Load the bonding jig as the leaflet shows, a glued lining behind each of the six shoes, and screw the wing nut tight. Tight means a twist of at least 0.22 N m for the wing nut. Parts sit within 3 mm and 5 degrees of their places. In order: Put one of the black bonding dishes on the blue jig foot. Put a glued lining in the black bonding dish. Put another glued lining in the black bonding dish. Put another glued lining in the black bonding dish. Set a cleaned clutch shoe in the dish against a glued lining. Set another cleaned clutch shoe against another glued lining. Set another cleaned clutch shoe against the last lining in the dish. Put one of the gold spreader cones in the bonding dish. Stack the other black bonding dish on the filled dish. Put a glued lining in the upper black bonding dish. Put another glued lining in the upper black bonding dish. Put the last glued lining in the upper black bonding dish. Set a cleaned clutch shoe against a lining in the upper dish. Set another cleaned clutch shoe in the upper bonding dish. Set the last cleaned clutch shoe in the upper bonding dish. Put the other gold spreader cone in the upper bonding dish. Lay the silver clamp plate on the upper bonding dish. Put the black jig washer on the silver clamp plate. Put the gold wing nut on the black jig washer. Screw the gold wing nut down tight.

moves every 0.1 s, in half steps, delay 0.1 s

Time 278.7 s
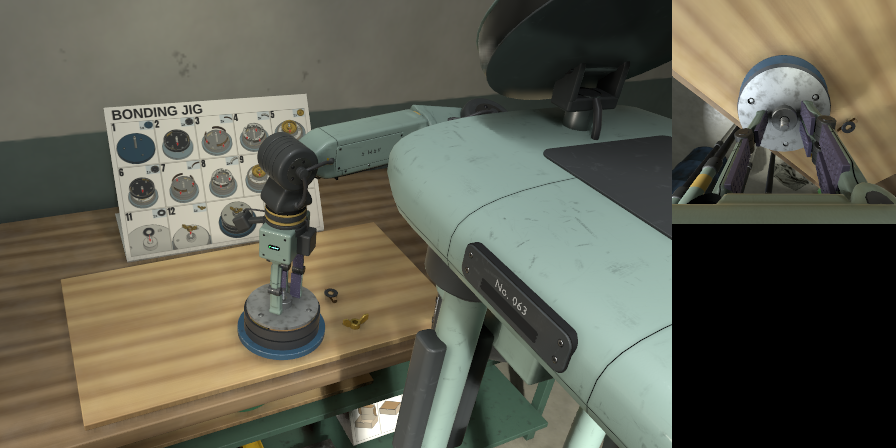C532 R484662449501600501531499595042e562603493

hold
R500490500499500502504
R500480500497498501500
R501470503497492501500
R501468503500486500500
R500468504500476500500
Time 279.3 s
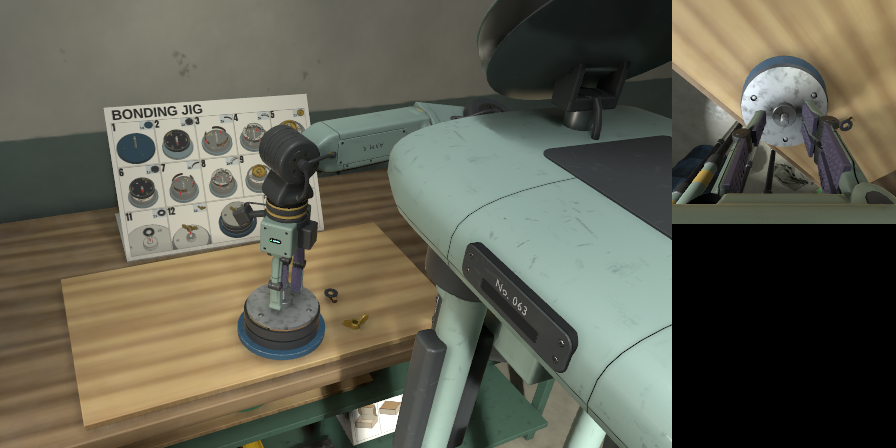C532 R484658449500600500528500596046e563602492

R504474506500466500500
R510484513498462499500
R516494519500462500503
R519500522500462500500
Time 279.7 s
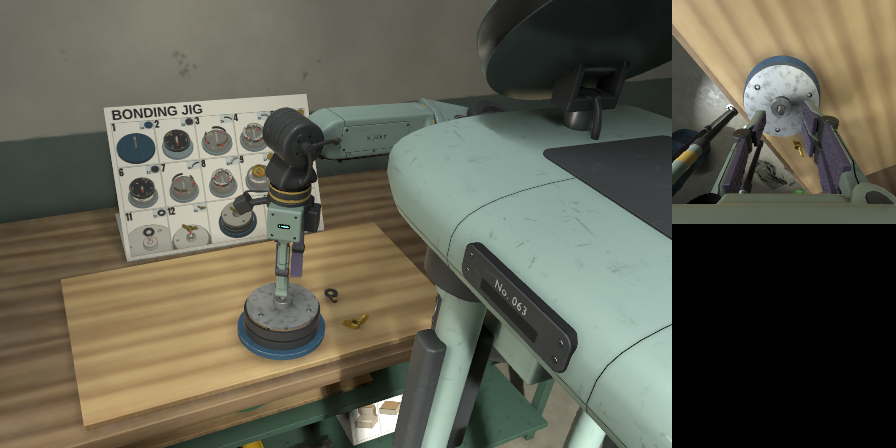C532 R485653451500600500507500600046e564604493

R519502522500462500500
R519500522501462498495e526516499
R519500522500462500500e531498493
R519500522500462500500
